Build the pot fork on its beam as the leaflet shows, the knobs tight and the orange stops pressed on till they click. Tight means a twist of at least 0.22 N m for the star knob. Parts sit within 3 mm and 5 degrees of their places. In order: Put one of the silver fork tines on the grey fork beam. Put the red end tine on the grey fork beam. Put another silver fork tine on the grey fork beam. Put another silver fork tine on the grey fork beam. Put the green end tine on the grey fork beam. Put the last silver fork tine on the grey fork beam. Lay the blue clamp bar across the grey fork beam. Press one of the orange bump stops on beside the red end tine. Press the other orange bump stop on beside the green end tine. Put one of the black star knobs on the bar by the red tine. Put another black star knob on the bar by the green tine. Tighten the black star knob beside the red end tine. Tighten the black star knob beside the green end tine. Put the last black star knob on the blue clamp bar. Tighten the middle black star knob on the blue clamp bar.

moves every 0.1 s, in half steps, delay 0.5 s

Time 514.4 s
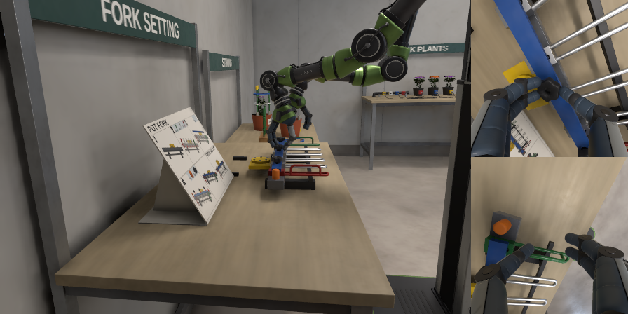C514 R562569634517599505594483529046t500468645i512531647m488531647e656509623 L534574571488598514566518427026t500523644i512480646m488479646e603490538

L496498501500658502500
L496498503500656502500
L498498502500650502500
L498498502501638504500
L500498502501618504500
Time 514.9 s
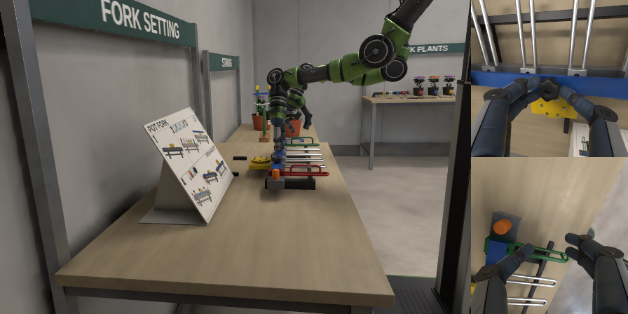C514 R562569634517598505594483529046t500468645i512531647m488531647e655509623 L533574571507598517465518408026t500522644i512479646m488479646e609495537

L500498502500586502500
L500498500500552502500
hold
hold
L502498498m500515495
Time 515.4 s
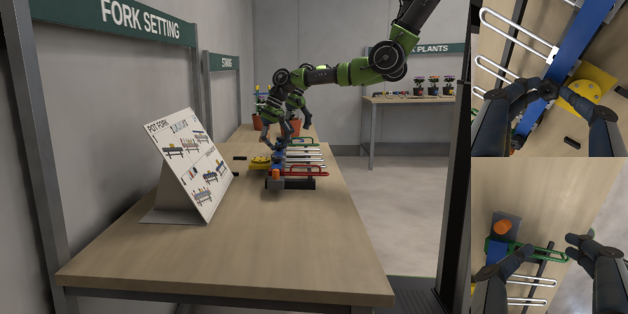C514 R562569634517598505594483529046t500468645i512531647m488531647e656509623 L533574571518598502403518486026t500522644i512480646m488479646e615499533

hold
Lt500488496i500509497m500511496
Lt500496499i500503499m500504499
L502496498500494500500t500501500i500499500m500499500
L501492496500472500500t500502500i500498500m500498500
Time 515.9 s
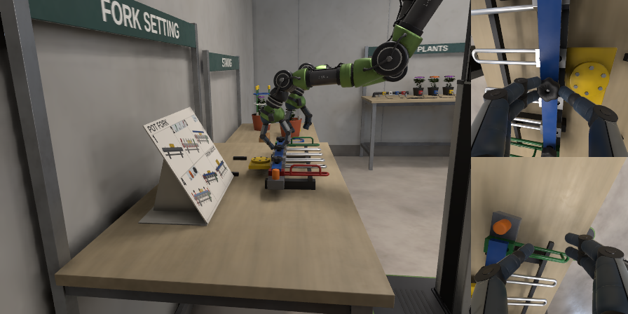C514 R562568634517599505594483529046t500468645i512531647m488531647e656509623 L532574572516599495404517524026t500522644i512479646m488479646e616500531

L503492495500444500500t500503500i500497500m500497500
L503492495500410500500t500504500i500496500m500496500
L503494495500382500500t500507501i500493501m500493500
L503496493500362500500i500493500
L503498493500350500500i500495500m500496500
L503498493498344500500t500502500
L505498495498342500500
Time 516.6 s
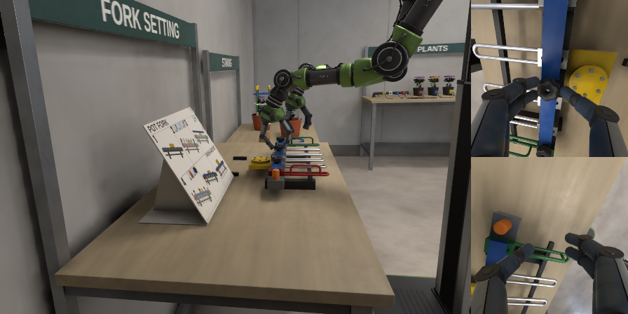C514 R562569634517598505594483529046t500468645i512531647m488531647e656509623 L532573571517599498402517513031t500524644i512477646m488476647e616500532

L505498495498342500500t500501500
L508498497498342500500
L508498497498342500500
L508498499498342498500
L508498499500342498500
